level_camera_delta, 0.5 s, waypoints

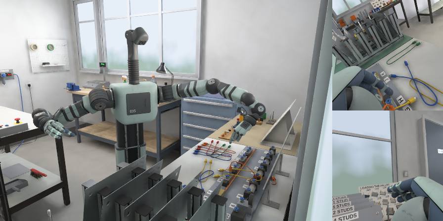R -389 310 853, 89 41 -22, -1 -45 -89, 81, tips 13 -10 103, 18 89 104, 3 90 105, -11 90 102. L 334 441 1094, -33 91 24, 61 2 79, 16, tips 12 -19 104, 13 -60 106, 5 -36 62, -8 -34 55. Base. Camera 632, 0 25 97, 100 1 0

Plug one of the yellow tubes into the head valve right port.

R499500499500500500500 L498600499500500500501t500500501i500500500m500500500r500500500 B500500500
